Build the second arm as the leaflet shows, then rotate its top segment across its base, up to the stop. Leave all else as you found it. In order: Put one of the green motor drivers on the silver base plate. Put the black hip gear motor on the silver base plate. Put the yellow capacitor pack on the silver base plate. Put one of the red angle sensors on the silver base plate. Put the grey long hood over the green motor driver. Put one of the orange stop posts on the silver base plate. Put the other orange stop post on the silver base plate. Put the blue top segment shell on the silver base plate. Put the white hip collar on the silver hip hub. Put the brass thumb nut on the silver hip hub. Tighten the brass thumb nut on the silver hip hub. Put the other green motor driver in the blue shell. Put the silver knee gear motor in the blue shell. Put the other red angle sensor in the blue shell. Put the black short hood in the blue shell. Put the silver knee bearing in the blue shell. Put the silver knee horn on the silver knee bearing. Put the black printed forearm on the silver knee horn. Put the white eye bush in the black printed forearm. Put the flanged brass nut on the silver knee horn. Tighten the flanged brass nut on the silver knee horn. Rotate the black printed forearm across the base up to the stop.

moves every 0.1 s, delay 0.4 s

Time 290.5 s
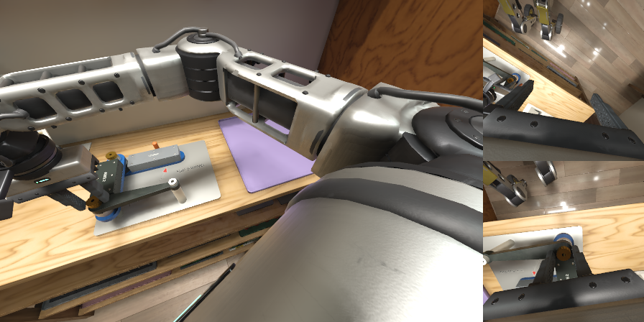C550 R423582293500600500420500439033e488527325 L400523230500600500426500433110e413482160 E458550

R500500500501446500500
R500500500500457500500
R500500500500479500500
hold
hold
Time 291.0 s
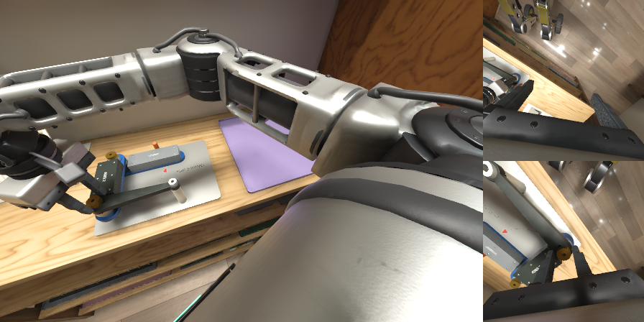C550 R423582293500600500508500400033e488527325 L400523230500600500426500433110e413482160 E458550

R500500500500500500467
hold
hold
hold
hold
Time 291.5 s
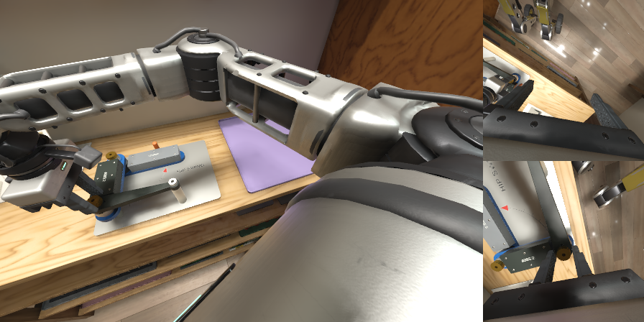C550 R423582293500600500527500404033e488527325 L400523230500600500426500433110e413482160 E458550

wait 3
R500501500
hold
hold
R500501501500522500500
R500501501500545500500
R500501501500554500500
R499501501500554500500
R499501501500554500500
R500501501500554500500
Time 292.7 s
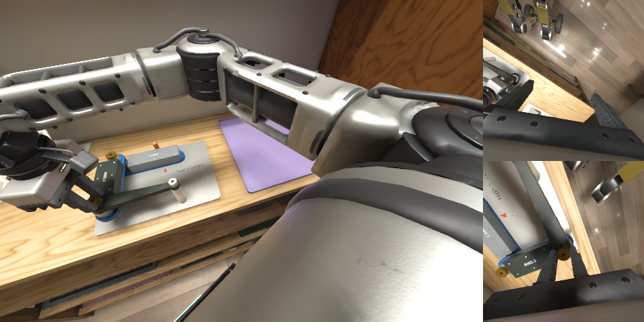C550 R423582293500600500495500400025e488527325 L400523230500600500426500433110e413482160 E458550

R500501501500554500500
R500501501500555500500
R500501501500555501500
R500501501500554501500
R500501501500554500500
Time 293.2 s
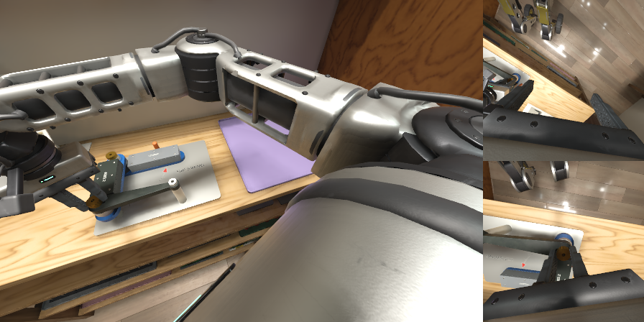C550 R423582293500600500419500442025e488527325 L400523230500600500426500433110e413482160 E458550

R499501501500554500500
R499501501500554501500
R500501501500555501500
R500501501500555500500
R500501501501554500500
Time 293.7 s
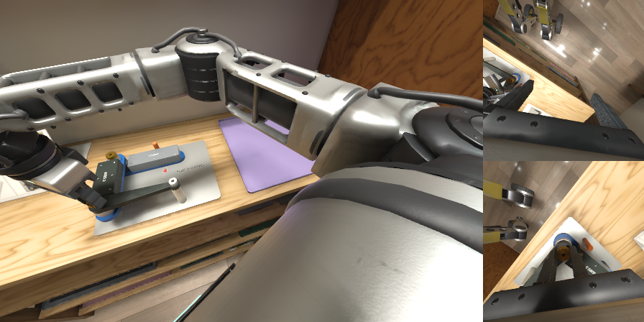C550 R423582293501600500407501538025e488527325 L400523230500600500426500433110e413482160 E458550

R500501501501554500500
R500501501500554500500
R500501500500554500500
R500501500500554500500
R499501500500554500500
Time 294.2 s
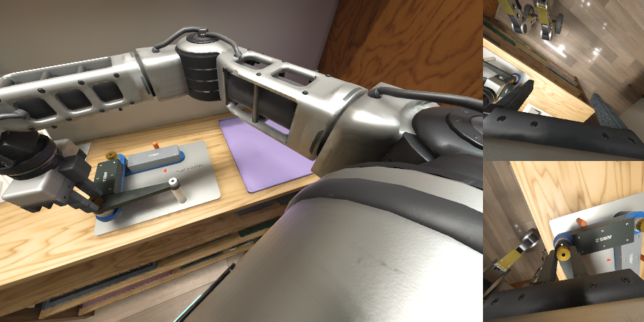C550 R423582293500600500492500600025e488527325 L400523230500600500426500433110e413482160 E458550

R500501500500555500500
R500500500500555500500
R500500500500555500500
R500500501500555500500
R500500501500552500500
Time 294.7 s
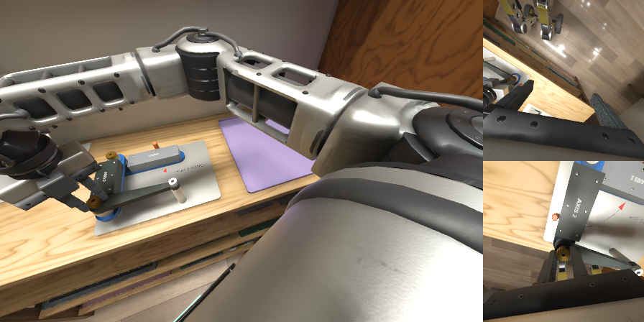C550 R423582293500600500580500561025e488527325 L400523230500600500426500433110e413482160 E458550

R500500500500533500500
R500500500500513500500
hold
hold
R509500503500495500500
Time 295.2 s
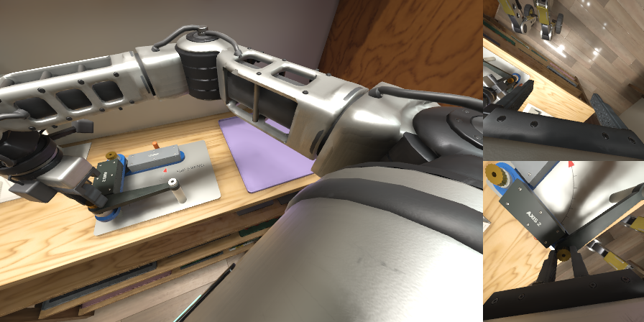C550 R423582294500600500598500478025e488526325 L400523230500600500426500433110e413482160 E458550

R518500507500488500500
R525500513500481500500
R529500517500477500500
R529500521500476500500
R528500524500476499500
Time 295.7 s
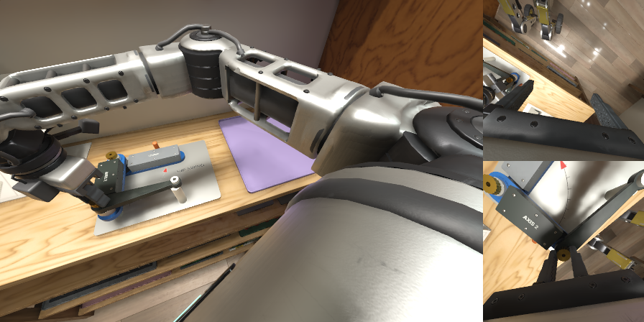C550 R427582295500600500599500485025e491526328 L400523230500600500426500433110e413482160 E458550

R525500527500476499500
R523500529500476500500
R520500531500476500500
R517500532500476499500
R513500534501475499500
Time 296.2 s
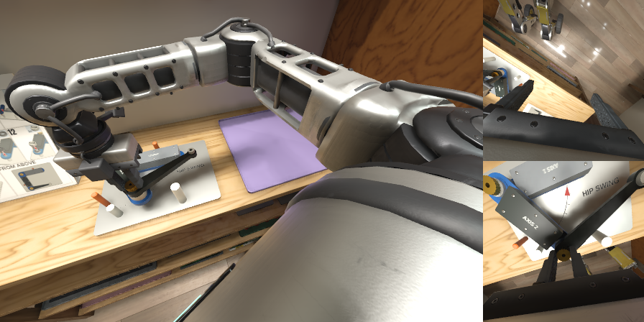C550 R441582307500600500595500530025e506526338 L400523230500600500426500433110e413482160 E458550

R511500535501475500500
R507500536500475500500
R504500536500476499500
R500500535501477499500
R498500532501479500500
